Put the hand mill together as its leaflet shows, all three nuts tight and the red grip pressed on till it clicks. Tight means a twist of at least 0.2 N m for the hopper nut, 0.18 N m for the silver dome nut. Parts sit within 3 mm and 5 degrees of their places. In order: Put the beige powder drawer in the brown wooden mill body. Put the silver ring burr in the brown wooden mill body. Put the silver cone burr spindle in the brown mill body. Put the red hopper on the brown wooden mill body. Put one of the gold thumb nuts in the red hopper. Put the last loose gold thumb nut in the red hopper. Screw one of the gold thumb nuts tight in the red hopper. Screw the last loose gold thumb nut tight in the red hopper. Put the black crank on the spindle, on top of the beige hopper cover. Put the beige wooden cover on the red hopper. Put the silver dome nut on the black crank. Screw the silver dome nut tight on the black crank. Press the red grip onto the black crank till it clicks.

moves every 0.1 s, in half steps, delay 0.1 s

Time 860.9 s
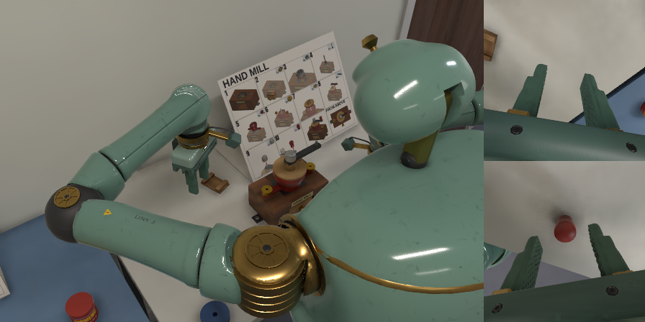C543 R578722451500600500532500595053e648658464 L473685429500600500459500409038e431637369

R503540499
R500526500
R500512500
R500504500
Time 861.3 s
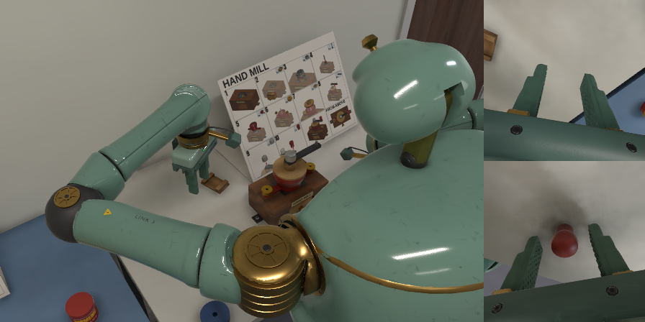C543 R578730450500600500531500595053e648662462 L473685429500600500459500409038e431637369

hold
R501500498500500500460
R501500498500500500460
R500498500500500500467
